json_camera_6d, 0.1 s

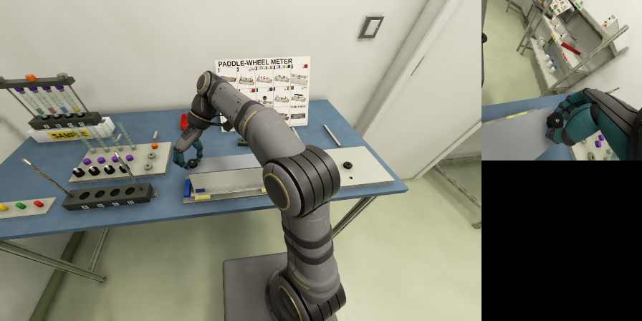R -145 4 529, 0 68 74, -79 45 -42, 26, tips 14 19 105, 20 58 106, 6 58 105. Base. Head -7 47. Camera 528, 0 -68 -73
{"arm": {"position": [-0.145, 0.004, 0.529], "rotation": [0.617, 0.579, -0.533, -0.787, 0.453, -0.418], "gripper": 0.026, "thumb": [0.014, 0.019, 0.105], "index": [0.020, 0.058, 0.106], "middle": [0.006, 0.058, 0.105]}, "base": [0.000, 0.000, 0.000], "head": [-0.119, 0.822]}

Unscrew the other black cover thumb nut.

{"arm": {"position": [-0.144, 0.003, 0.529], "rotation": [0.071, 0.733, -0.676, -0.997, 0.054, -0.046], "gripper": 0.031, "thumb": [0.014, 0.016, 0.105], "index": [0.020, 0.060, 0.106], "middle": [0.006, 0.061, 0.105]}, "base": [0.000, 0.000, 0.000], "head": [-0.118, 0.822]}
